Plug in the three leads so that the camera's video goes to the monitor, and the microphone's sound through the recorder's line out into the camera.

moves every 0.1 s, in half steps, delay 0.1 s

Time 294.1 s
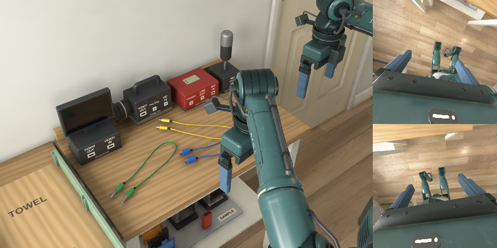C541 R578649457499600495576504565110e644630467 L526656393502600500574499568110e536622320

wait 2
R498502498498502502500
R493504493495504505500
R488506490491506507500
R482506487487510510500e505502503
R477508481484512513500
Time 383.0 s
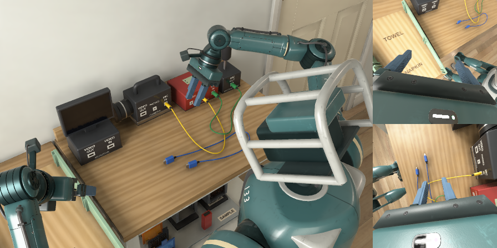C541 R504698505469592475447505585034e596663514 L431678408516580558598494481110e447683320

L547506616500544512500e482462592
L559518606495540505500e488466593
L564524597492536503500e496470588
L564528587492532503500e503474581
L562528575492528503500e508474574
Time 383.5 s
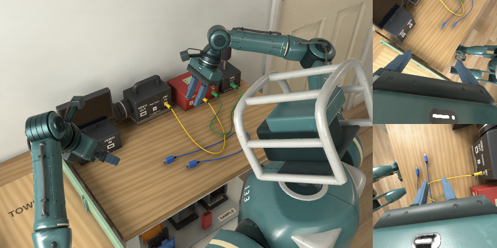C541 R504698505469592475447505585034e596663514 L445680438530583546581502442110e442672347

L561526565492526503500e511476569
L556524558493524505500e514476565
L550524551493520505500e515478558
L545522544495518505500e516480550
L538520535495516505500
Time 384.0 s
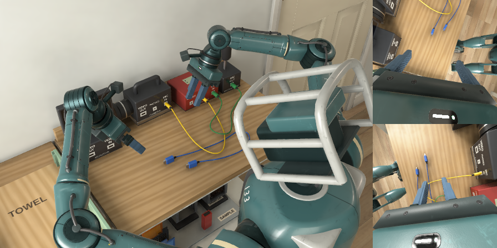C541 R504698505469592475447505585034e596663514 L462688456536588531565500424110e446666366

L533518529495512505500e518486538
L528516524497510505500
L523512519497508505500e514486524
L516510514497506505500
L512506510498504502500
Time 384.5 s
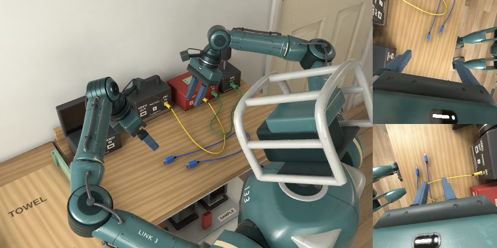C541 R504698505469592475447505585034e596663514 L471693463536591522555499417110e450662376

L505504505
hold
L500500500
hold
hold
L503516508500500500492
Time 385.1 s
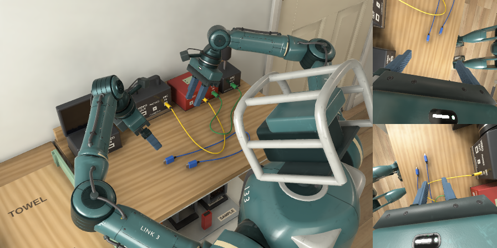C541 R504698505469592475447505585034e596663514 L473694465535591521554499416110e451661378

L507534517500500500474
L512554524e503518518
L515568528500498500470
L517574530
L519574531500498500471
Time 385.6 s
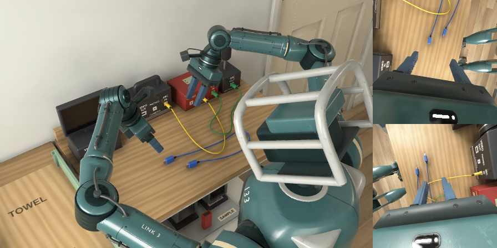C541 R504698505469592475447505585034e596664514 L475707470535591521554499416075e451666381

L519572533e508528527
L519570531500498502477
L517564528
L514556522500498500489
L511542517
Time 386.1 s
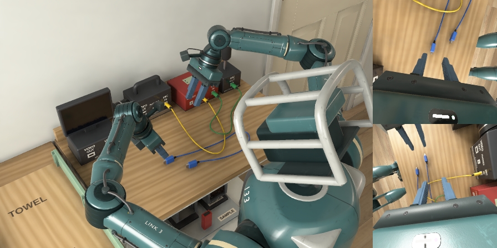C541 R504698505469592475447505585034e596663514 L480726479534592521555499417034e454675389

L508528511
L503518506
L500508502
L500502500
hold
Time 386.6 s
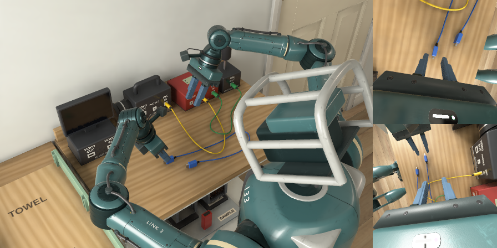C541 R504698505469592475447505585034e596663514 L482732481534591522556499417033e455679392

L500500500
hold
L500500500500500500503
L502506502
L502512502500500500493
L503520504
L505526503502500500492e501508504
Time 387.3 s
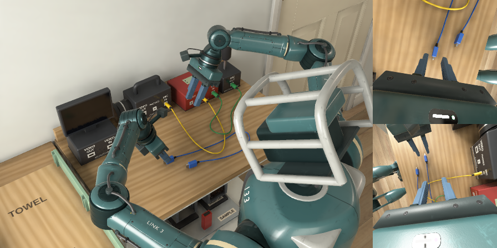C541 R504698505469592475447505585034e596663514 L482734481534591522556499417029e455680392

L505528503
L502522500500500500497
L500516500
L500510502
L500506500
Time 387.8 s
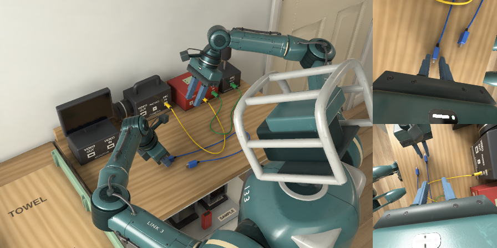C541 R504698505469592475447505585034e596663514 L483739482534591522556499417022e455683393

hold
hold
L500500500500500500478
hold
hold
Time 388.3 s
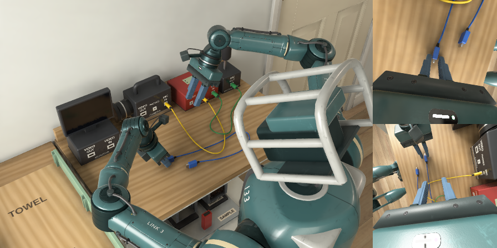C541 R504698505469592475447505585034e596663514 L483740482534591522556499417014e455683393

hold
hold
hold
L502482502505500503500
L505464503511500508500
L509452503520500513500
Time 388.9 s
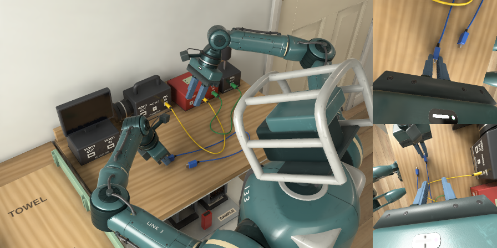C541 R504698505469592475447505585034e596663514 L483737482532591524556502417011e455682392

L510448502525500516500e485458470
L508452501525500518500
L506460501525500518500
L502466502527500518500
L502468502527500518500e493468471
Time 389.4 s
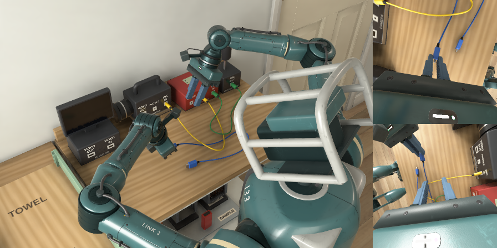C541 R504698505469592475447505585034e596663514 L485725482518587546553531421011e451672385

L502474500527500518500
L504478499527500518500
L504478501527500518500
L505480503525500518500
L503482504525500518500
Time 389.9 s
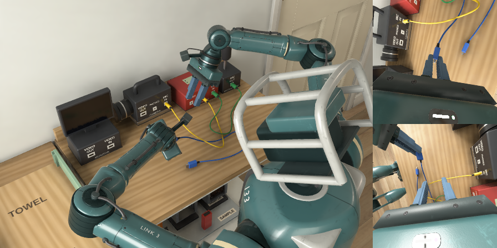C541 R504698505469592475447505585034e596663514 L486718482503574567545559433011e450665378

L500484502527500518500
L500486500527500518500
L502484502527500518500
L503484504527500518500e491530495
L500486502527500520500
